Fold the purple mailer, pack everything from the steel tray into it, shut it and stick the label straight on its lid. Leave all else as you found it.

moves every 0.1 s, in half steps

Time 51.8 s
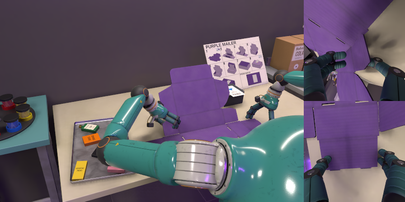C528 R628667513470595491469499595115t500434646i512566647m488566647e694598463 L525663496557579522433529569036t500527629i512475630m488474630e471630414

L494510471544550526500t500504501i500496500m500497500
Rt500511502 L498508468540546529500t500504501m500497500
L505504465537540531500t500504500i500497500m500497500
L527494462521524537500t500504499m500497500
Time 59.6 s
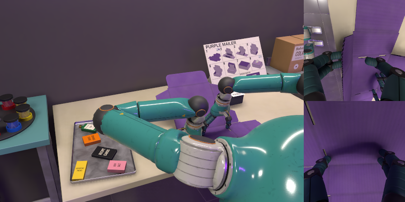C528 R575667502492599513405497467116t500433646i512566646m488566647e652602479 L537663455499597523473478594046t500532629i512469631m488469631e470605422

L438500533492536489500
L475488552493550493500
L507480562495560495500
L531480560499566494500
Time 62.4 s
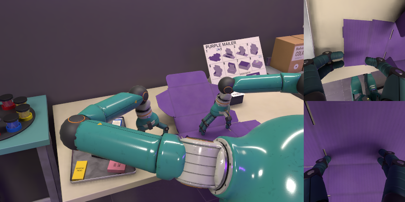C528 R575667502492599513406497467116t500433645i512566646m488566647e652602479 L506661464525596508592474530046t500532629i512469631m488470631e454598395

hold
L500506502500500502500t500499500i500501500
L501532504497500508500
L503560506496500513500
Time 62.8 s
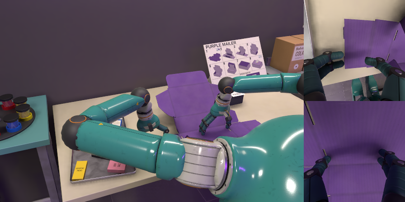C528 R575668502492599513406497467116t500433645i512566646m488566647e652602479 L506666464521597507593478530045t500531629i512469631m488470631e455599397

L503560504497500508500i500501500
L502544502499500504500
L506522503
L513508508
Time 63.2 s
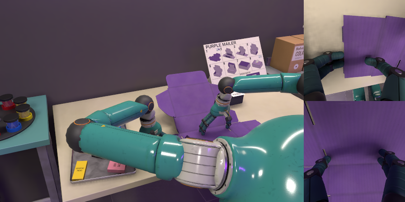C528 R575668502492599513406497467116t500433645i512566646m488566647e652602479 L507673465518598506593481530044t500531629i512470630m488470630e456604400

L517506508
Rt500499501 L519504507m500501501
Ri500496502 L517498506
Rt500500501 L513494504m500504500
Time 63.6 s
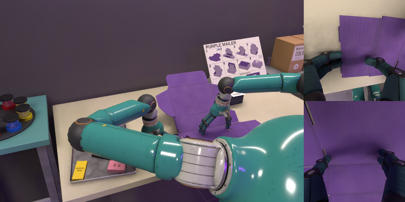C528 R575667502492599513406497467117t500432646i512566646m488566647e652602479 L508672465517598506594482530049t500531629i512465631m488465631e457604402

L511492505i500506500m500506500
L511490505i500507499m500508499
L511488505i500508498
L511486505i500509498m500510498
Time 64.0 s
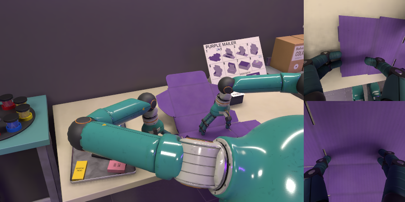C528 R575667502492599513406497467116t500432646i512566647m488566647e652602479 L509671465517598505594482530049t500531629i512465632m488465632e457603402

Rt500500499i500497502 L511484507i500510497m500511497
L513482506i500511497m500512497
L517480508i500511497m500512496
Rt500501500 L519476507i500512497m500512496
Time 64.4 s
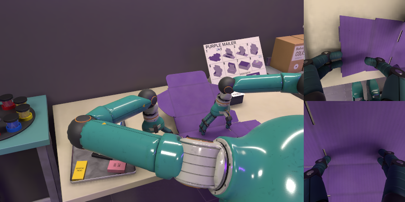C528 R575667503492599513406497467117t500432645i512566647m488566647e652602479 L510667466518598506593481530044t500531629i512470631m488470630e457602402

Ri500497501 L523474509m500513496
L517472508i500499500m500499500
L521470509i500494501m500494502
L521470509t500501500i500493501m500492502
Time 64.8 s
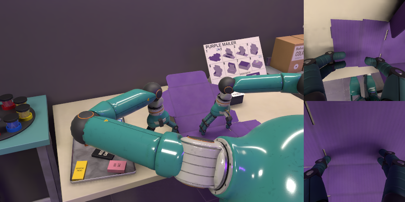C528 R575668503492599513406497467117t500432645i512567646m488566647e652602479 L515660467518598506593481530041t500531629i512473630m488473629e458601405

Rt500501501 L492468499i500495501
R503518495t500499501i500497502m500501500 L464466489498496498500t500502500i500496501m500496501
R507494495501502492500 L483458496496472499500t500502501
R515464494499506494500t500500501i500496502m500500499 L524448513492448499500t500503503i500496503m500496503e511476523
